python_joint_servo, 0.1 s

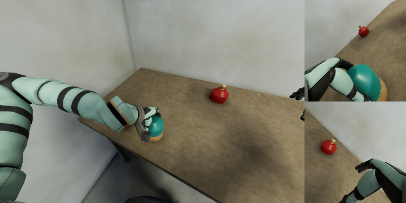R joints 120 104 -89 124 -128 94 -140, 477 -355 200, 0 1 -100, 93 -38 0, 81, tips 13 -10 103, 18 89 104, 3 89 105. L joints 97 68 -78 142 74 -81 112, 422 78 75, 4 -13 -99, -94 34 -8, 79, tips 13 7 104, 17 -85 105, 3 -82 106. Torso joints 176. Base. Head 12 32. Camera 191 18 436, 69 18 -70, 20 -98 -5
right.servo_j([2.097, 1.815, -1.558, 2.161, -2.236, 1.646, -2.436])
right.gripper.move(0.081)
right.move_thumb(0.013, -0.010, 0.103)
right.move_index(0.018, 0.089, 0.104)
right.move_middle(0.003, 0.089, 0.105)
left.servo_j([1.687, 1.183, -1.363, 2.481, 1.289, -1.413, 1.952])
left.gripper.move(0.079)
left.move_thumb(0.013, 0.007, 0.104)
left.move_index(0.017, -0.085, 0.105)
left.move_middle(0.003, -0.082, 0.106)
torso.move(0.176)
base.move(0.000, 0.000, 0.000)
head.move(0.211, 0.563)

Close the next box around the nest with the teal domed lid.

right.servo_j([2.097, 1.812, -1.558, 2.158, -2.236, 1.646, -2.436])
left.servo_j([1.667, 1.177, -1.371, 2.481, 1.258, -1.413, 1.958])
left.gripper.move(0.064)
left.move_thumb(0.013, -0.024, 0.107)
left.move_index(0.017, -0.068, 0.108)
left.move_middle(0.003, -0.066, 0.105)
head.move(0.212, 0.564)
